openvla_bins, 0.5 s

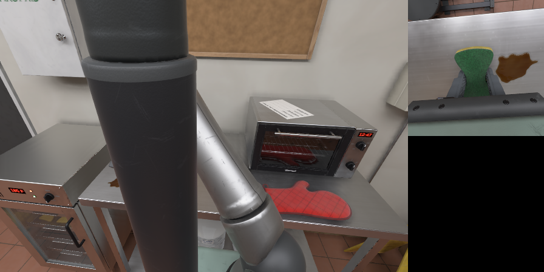R -287 179 769, -1 86 50, -99 -6 9, 36. Base. Camera 579, 1 -86 -51

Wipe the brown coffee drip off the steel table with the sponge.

93 134 137 128 128 128 78 128 128 128
